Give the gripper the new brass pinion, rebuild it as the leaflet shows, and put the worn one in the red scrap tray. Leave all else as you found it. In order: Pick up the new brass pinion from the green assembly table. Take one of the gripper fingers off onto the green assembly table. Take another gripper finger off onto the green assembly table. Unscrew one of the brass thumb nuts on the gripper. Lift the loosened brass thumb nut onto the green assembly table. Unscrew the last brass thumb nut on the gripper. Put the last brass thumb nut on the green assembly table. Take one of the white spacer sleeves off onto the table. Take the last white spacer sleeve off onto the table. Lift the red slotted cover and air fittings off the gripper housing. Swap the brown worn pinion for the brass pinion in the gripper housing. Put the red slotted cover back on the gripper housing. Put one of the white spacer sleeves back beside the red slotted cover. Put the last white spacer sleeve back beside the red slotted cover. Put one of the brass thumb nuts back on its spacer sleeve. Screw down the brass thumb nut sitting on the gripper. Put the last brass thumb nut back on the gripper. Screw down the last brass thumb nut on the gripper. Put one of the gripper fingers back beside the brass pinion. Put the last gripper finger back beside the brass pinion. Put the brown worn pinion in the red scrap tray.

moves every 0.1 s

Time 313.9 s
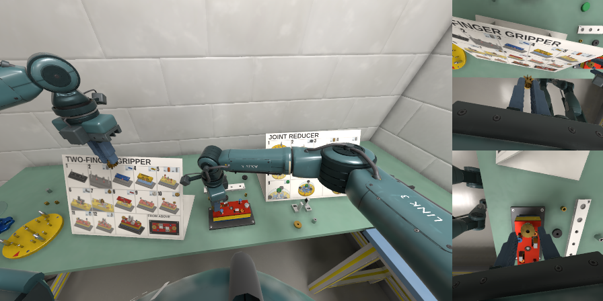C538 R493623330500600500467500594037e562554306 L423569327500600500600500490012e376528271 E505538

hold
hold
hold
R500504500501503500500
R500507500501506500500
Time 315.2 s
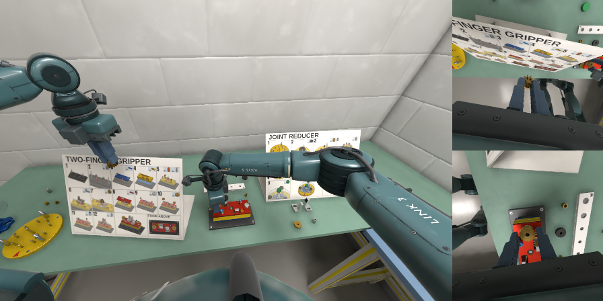C538 R493627330500600500477500597027e562556305 L423569327500600500600500490012e376528271 E505538

hold
hold
R500500500500487500500
R500500500500464500500
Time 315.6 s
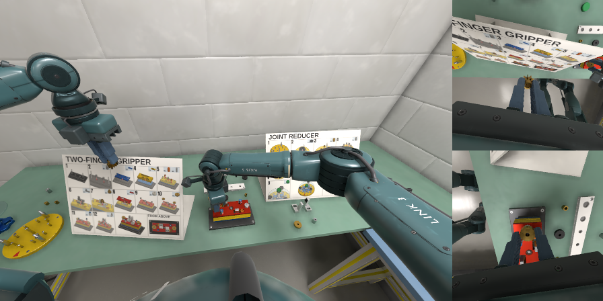C538 R493627330500600500465500594026e562556305 L423569327500600500600500490012e376528271 E505538

R500500500500446500500
R500500500500440500500
R500500500500439500500
R500500500500439500500
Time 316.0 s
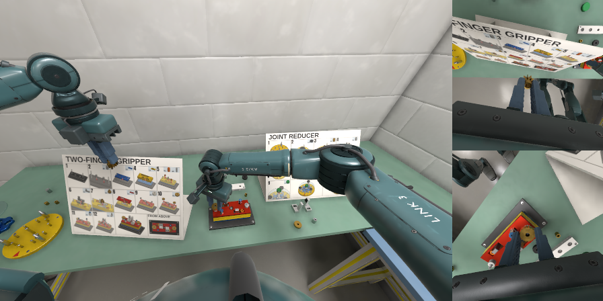C538 R493627330500600500411500545026e562554306 L423569327500600500600500490012e376528271 E505538

R500500499500438500500
R500500499500438500500
R500500499500439500500
R500500499500439500500
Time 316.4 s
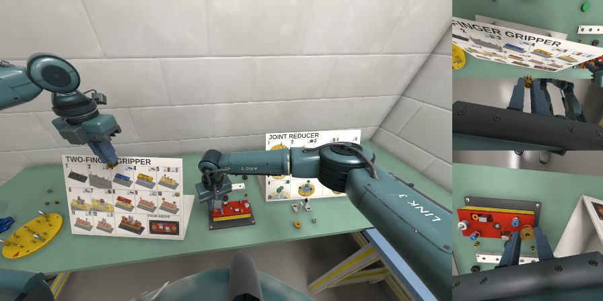C538 R493627330500600500414500449026e562553306 L423569327500600500600500490012e376528271 E505538

R501500499500439500500
R501500499500439500500
R501500499500439500500
R501500500500439500500
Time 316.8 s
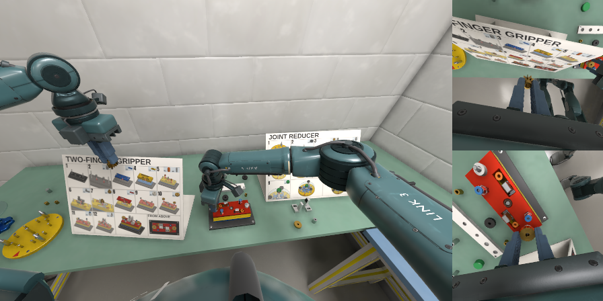C538 R493626330499600500485500401026e562552306 L423569327500600500600500490012e376528271 E505538

R501500500500438500500
R501500500500439500500
R501500500500439500500
R501500500501439500500
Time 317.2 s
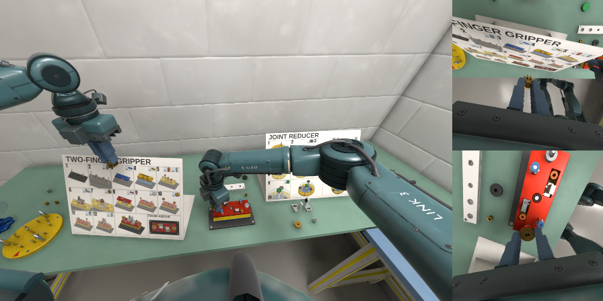C538 R493626329499600500567500426026e561552306 L423569327500600500600500490012e376528271 E505538

R501500500501439500500
R501500500500439500500
R501500500500439500500
R501500500500439500500
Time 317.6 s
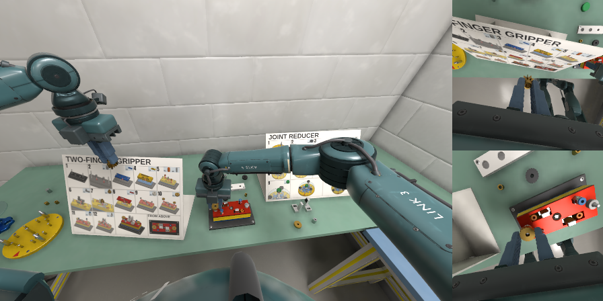C538 R493626329500600500600500504026e561551306 L423569327500600500600500490012e376528271 E505538

R501500501500438500500
R501500501500439500500
R501500501500452500500
R500500501500475500500
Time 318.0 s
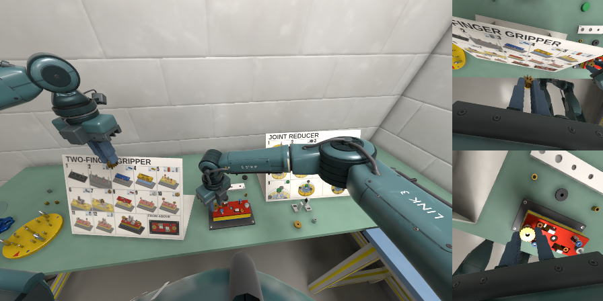C538 R493626330500600500573500568026e561550306 L423569327500600500600500490012e376528271 E505538

hold
hold
hold
R500500500500500501510
R500500500500500501508
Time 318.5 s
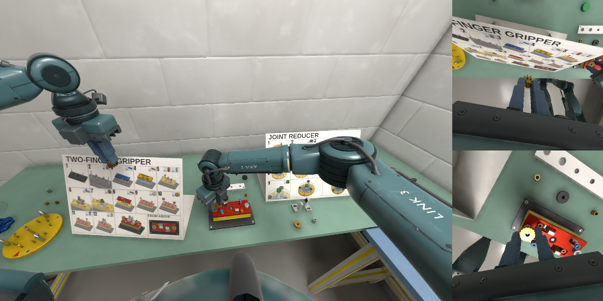C538 R493626330500600500568500573027e561550306 L423569327500600500600500490012e376528271 E505538

hold
R500500500
R500500500500513500500
R500500500500537500500
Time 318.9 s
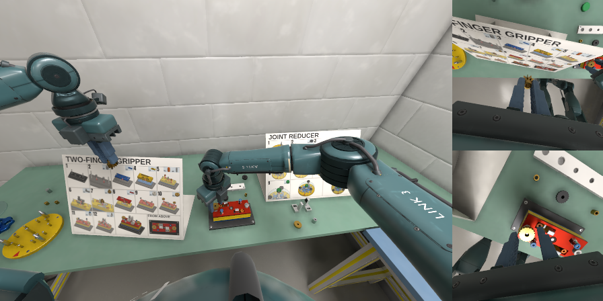C538 R493626330499600500573501568034e561550306 L423569327500600500600500490012e376528271 E505538

R500500500500554500500
R500500500500560500500e500498500
R500500500500561500500
R499500500500561500500
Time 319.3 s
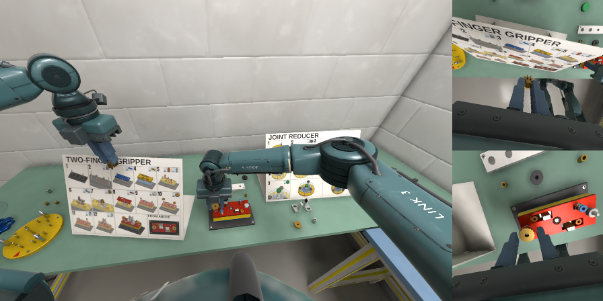C538 R493627330499600500600501494034e561550306 L423569327500600500600500490012e376528271 E505538

R500500500499562500500
R500500500499562500500
R500500500500562500500
R500500499500561500500
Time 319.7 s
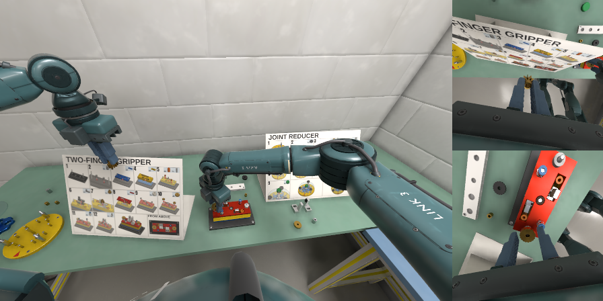C538 R493627330500600500558500418034e561551306 L423569327500600500600500490012e376528271 E505538

R500500499500561500500
R500501500500562500500
R500500500500562500500
R500500500500561500500e498499501
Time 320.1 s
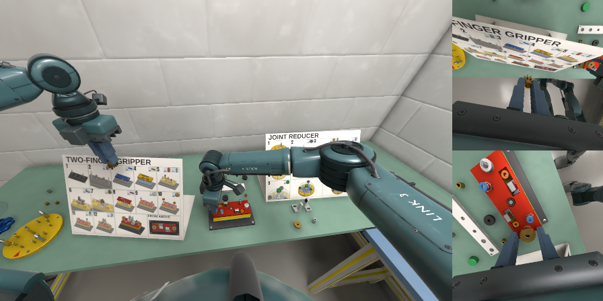C538 R493627330500600500473500404034e562553306 L423569327500600500600500490012e376528271 E505538

R500500500500561500500
R499500500500561500500
R500500500500561500500
R500500500500561500500
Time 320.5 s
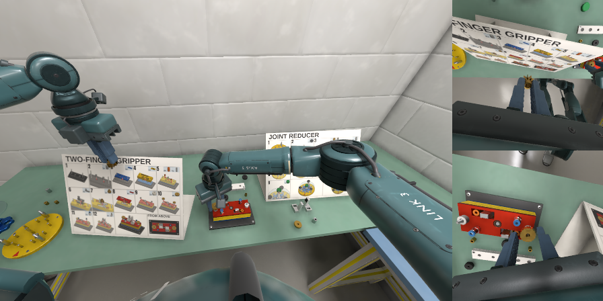C538 R493626330500600500409500460034e562552306 L423569327500600500600500490012e376528271 E505538

R500500500500562500500
R500500500499561500500
R500500500499562500500
R500500500500562500500
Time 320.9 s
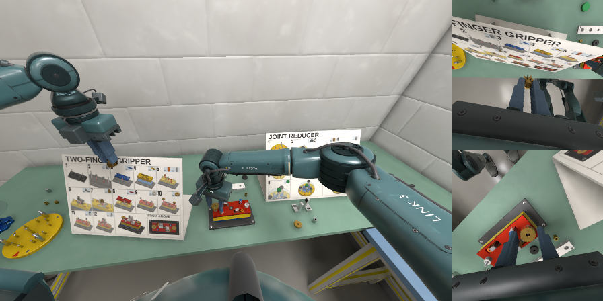C538 R493626330500600500411500546034e562554306 L423569327500600500600500490012e376528271 E505538

R500500500500561500500
R500500500500560500500
R500500500500548500466
R500500500500524500500
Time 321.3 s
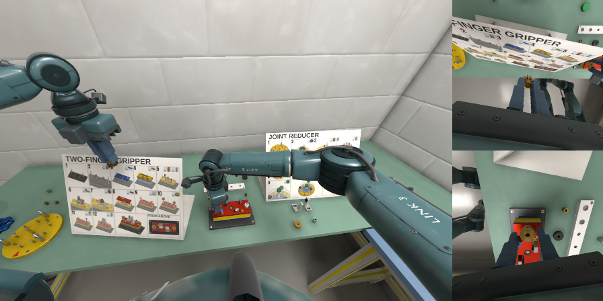C538 R493626330499600500472500596033e562555305 L423569327500600500600500490012e376528271 E505538

hold
hold
hold
hold
R500500500500487500500
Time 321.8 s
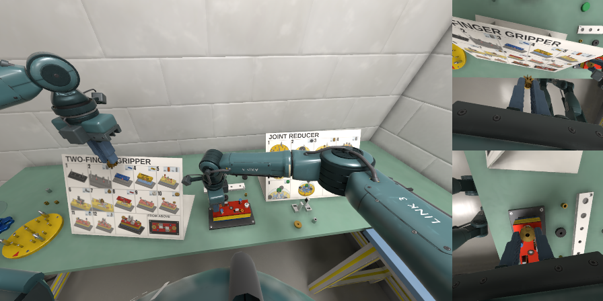C538 R493626330499600500478500598026e563555305 L423569327500600500600500490012e376528271 E505538

R500500500500463500500
R500500500500445500500
R500500500500440500500
R500500500500439500500
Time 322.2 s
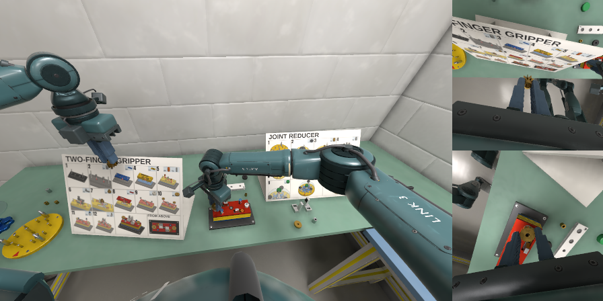C538 R493626330499600500422500563026e562554306 L423569327500600500600500490012e376528271 E505538

R500500500501439500500
R500500500501439500500
R500500500500439500500
R501500500500438500500
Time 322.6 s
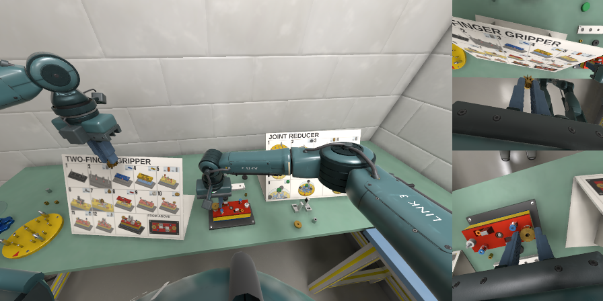C538 R493626330500600500402500480026e562553306 L423569327500600500600500490012e376528271 E505538

R501500500500439500500
R501500500500439500500
R501500500500439500500
R501500500500439500500
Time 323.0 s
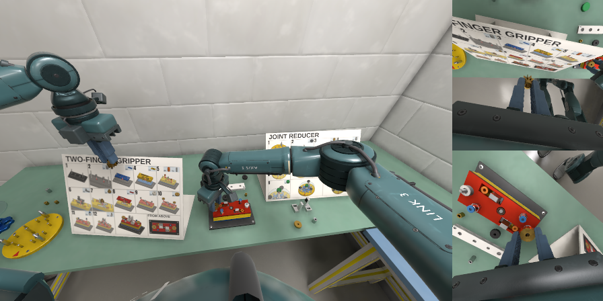C538 R493626330500600500453500412026e562552306 L423569327500600500600500490012e376528271 E505538

R501500500500439500500
R501500500500439500500
R501500500500439500500
R501500500501439500500
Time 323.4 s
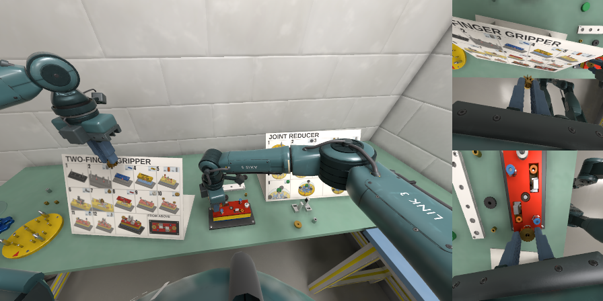C538 R493626330500600500539500408026e561551306 L423569327500600500600500490012e376528271 E505538

R501500500501438500500
R501500500500439500500
R501500500500439500500
R501500500500439500500
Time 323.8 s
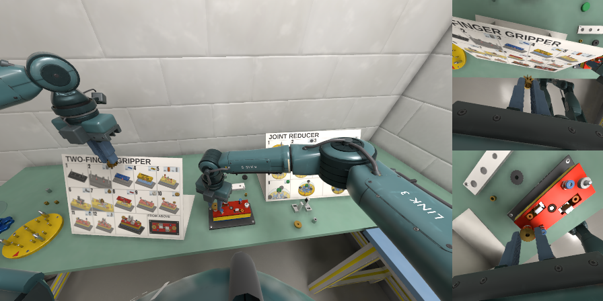C538 R493626330500600500596500472026e561551306 L423569327500600500600500490012e376528271 E505538

R501500500500439500500
R501500500500439500500
R501500500500439500500
R501500500500452500500
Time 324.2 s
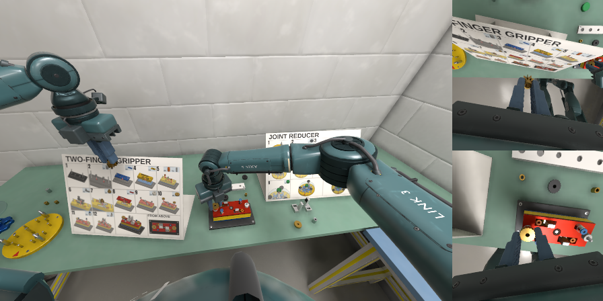C538 R493626330500600500583500556026e561550306 L423569327500600500600500490012e376528271 E505538

R501500500500475500500
hold
hold
R500500500500500500510
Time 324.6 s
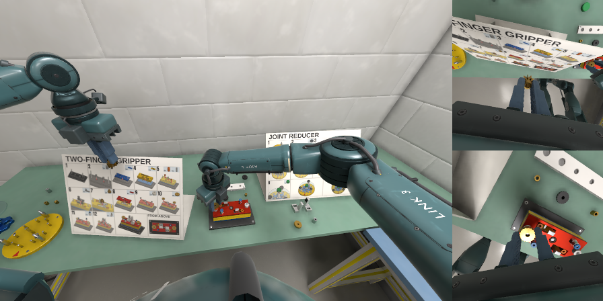C538 R493626330500600500569500573026e561550306 L423569327500600500600500490012e376528271 E505538

R500500500500500500508
R500500500
hold
R500500500500504500500
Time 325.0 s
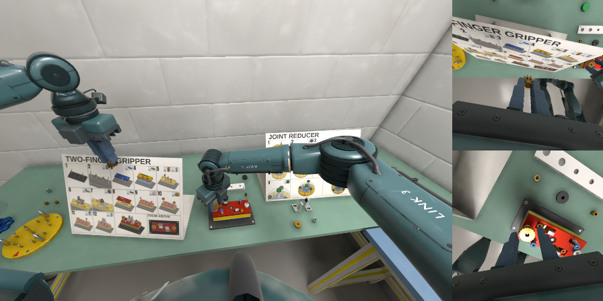C538 R493626330500600500568500573034e561550306 L423569327500600500600500490012e376528271 E505538

R500500500500525500500e500496500
R500500500500547500500
R500500500500559500500
R500501500500561500500
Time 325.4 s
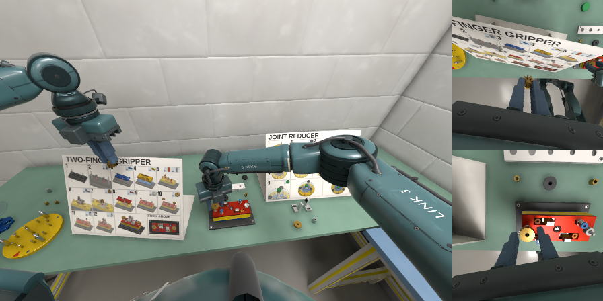C538 R493626330500600500593500536034e561550306 L423569327500600500600500490012e376528271 E505538

R500500500500561500500
R500500500500561500500
R500500500500562500500
R500500500500561501500
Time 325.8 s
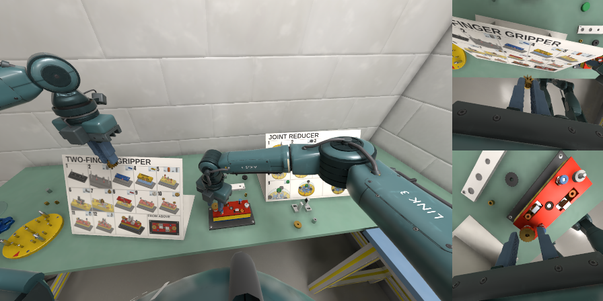C538 R493626330500600500581500442034e561551306 L423569327500600500600500490012e376528271 E505538

R500500500500562501500
R500500500500562500500
R500500500499561500500
R500500500500561500500
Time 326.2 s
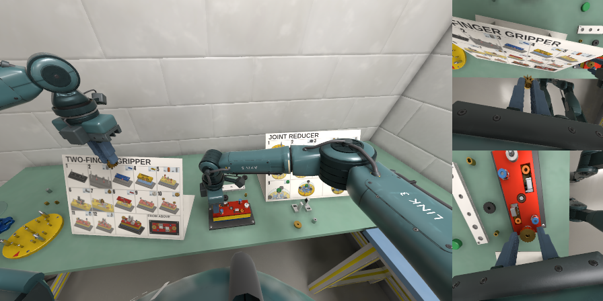C538 R493626330500600500506500400034e562552306 L423569327500600500600500491012e376528271 E505538

R500500500500561500500
R499500499500561500500
R500500500500562500500e500499500
R500500500500562500500
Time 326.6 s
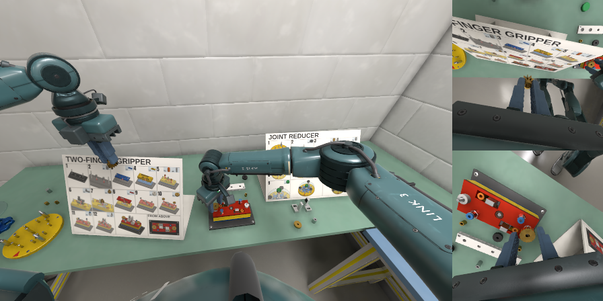C538 R493627329500600500426500432034e562552306 L423569327500600500600500490012e376528271 E505538

R500500500500561500500
R500500500500560500500
R500500500500561500500
R500500500500562500500
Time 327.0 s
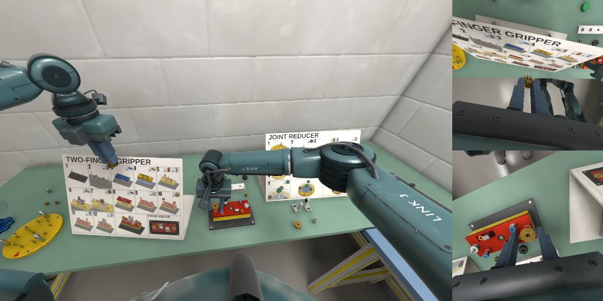C538 R493627330500600501400500503034e562553306 L423569327500600500600500490012e376528271 E505538

R500500500499561500500
R500500500499561500500
R500500500500561500500
R500500500500557500466
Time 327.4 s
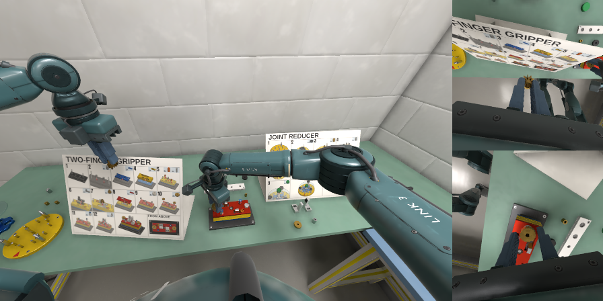C538 R493627330500600500448500585034e562555305 L423569327500600500600500490012e376528271 E505538

R500500500500537500500
hold
hold
R500500500500496500500
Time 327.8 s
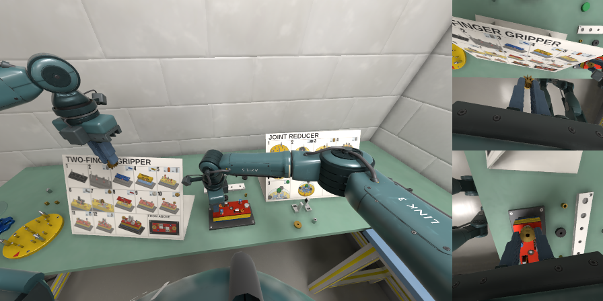C538 R493627330499600500478500598026e562556305 L423569327500600500600500490012e376528271 E505538

R500500500500475500500
R501500500500453500500
R501500500500441500500
R501500500500439500500
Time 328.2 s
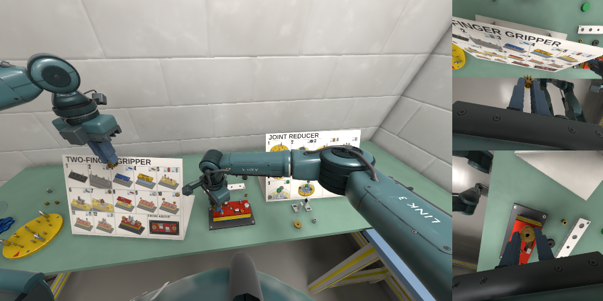C538 R493627330499600500429500571026e562555305 L423569327500600500600500490012e376528271 E505538

R500500500501440500500
R500500500501439500500
R500500500501438500500
R501500500500439500500
